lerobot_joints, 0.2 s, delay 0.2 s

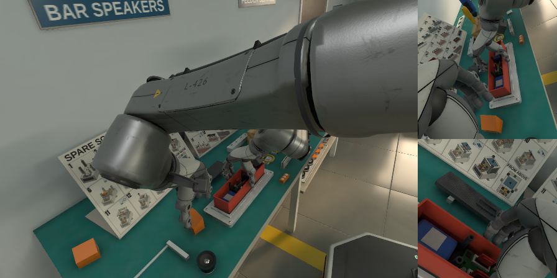R joints 70 0 -85 80 31 -90 108, 595 204 60, 1 0 -100, 99 -15 1, 74, tips 11 6 134, 25 96 136, 7 96 135, -11 97 132. L joints 84 90 -96 88 144 -63 -80, 566 486 218, 0 0 -100, -21 98 0, 66, tips 12 -10 134, 26 -92 135, 7 -92 135, -11 -44 71. Torso joints 703. Base. Camera 347 744 565, 48 -73 -49, -86 -49 -11
{"right_j1.pos": 70.1, "right_j2.pos": 0.0, "right_j3.pos": -85.4, "right_j4.pos": 79.8, "right_j5.pos": 31.1, "right_j6.pos": -90.0, "right_j7.pos": 107.5, "right_grip.pos": 71, "right_thumb_x.pos": 11.3, "right_thumb_y.pos": 5.9, "right_thumb_z.pos": 134.1, "right_index_x.pos": 24.9, "right_index_y.pos": 95.9, "right_index_z.pos": 135.6, "right_middle_x.pos": 6.6, "right_middle_y.pos": 95.9, "right_middle_z.pos": 135.2, "right_ring_x.pos": -11.3, "right_ring_y.pos": 96.6, "right_ring_z.pos": 131.6, "left_j1.pos": 83.8, "left_j2.pos": 89.5, "left_j3.pos": -95.7, "left_j4.pos": 88.4, "left_j5.pos": 143.7, "left_j6.pos": -62.8, "left_j7.pos": -80.5, "left_grip.pos": 64, "left_thumb_x.pos": 11.9, "left_thumb_y.pos": -9.7, "left_thumb_z.pos": 133.6, "left_index_x.pos": 25.7, "left_index_y.pos": -92.0, "left_index_z.pos": 135.1, "left_middle_x.pos": 6.7, "left_middle_y.pos": -92.3, "left_middle_z.pos": 135.4, "left_ring_x.pos": -10.6, "left_ring_y.pos": -43.7, "left_ring_z.pos": 71.3, "t1.pos": 703.0, "forward.pos": 0.0, "left.pos": 0.0, "turn_left.pos": 0.0}

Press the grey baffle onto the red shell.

{"right_j1.pos": 71.6, "right_j2.pos": 0.6, "right_j3.pos": -82.9, "right_j4.pos": 81.8, "right_j5.pos": 32.3, "right_j6.pos": -92.8, "right_j7.pos": 106.8, "right_grip.pos": 75, "right_thumb_x.pos": 11.3, "right_thumb_y.pos": 3.9, "right_thumb_z.pos": 134.1, "right_index_x.pos": 24.9, "right_index_y.pos": 97.9, "right_index_z.pos": 135.6, "right_middle_x.pos": 6.6, "right_middle_y.pos": 97.9, "right_middle_z.pos": 135.2, "right_ring_x.pos": -11.3, "right_ring_y.pos": 98.6, "right_ring_z.pos": 131.6, "left_j1.pos": 83.8, "left_j2.pos": 89.5, "left_j3.pos": -95.7, "left_j4.pos": 88.4, "left_j5.pos": 143.7, "left_j6.pos": -62.8, "left_j7.pos": -80.5, "left_grip.pos": 64, "left_thumb_x.pos": 12.2, "left_thumb_y.pos": -9.8, "left_thumb_z.pos": 133.6, "left_index_x.pos": 25.7, "left_index_y.pos": -91.6, "left_index_z.pos": 135.1, "left_middle_x.pos": 6.6, "left_middle_y.pos": -92.5, "left_middle_z.pos": 135.4, "left_ring_x.pos": -10.5, "left_ring_y.pos": -43.7, "left_ring_z.pos": 71.4, "t1.pos": 703.0, "forward.pos": 0.0, "left.pos": -0.1, "turn_left.pos": 0.0}
